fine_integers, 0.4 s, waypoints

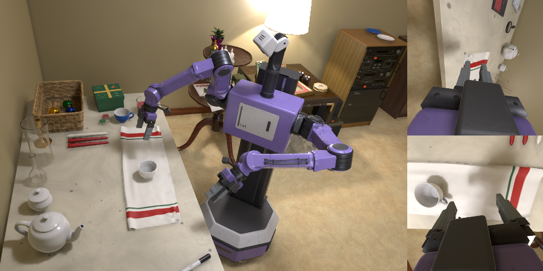R 391 -471 140, 23 -15 -96, -58 -81 -2, 94. L 599 6 152, 61 -44 -66, 44 -51 74, 24. Camera 1461 304 1119, -74 -31 -60, -46 88 10
39097,-47092,13983,28962,-9378,4095,9400,59881,575,15239,21775,9091,5625,2426

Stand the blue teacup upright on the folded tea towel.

28190,-59763,13640,27679,-12995,2486,9400,59866,488,15245,21795,9091,5627,2426
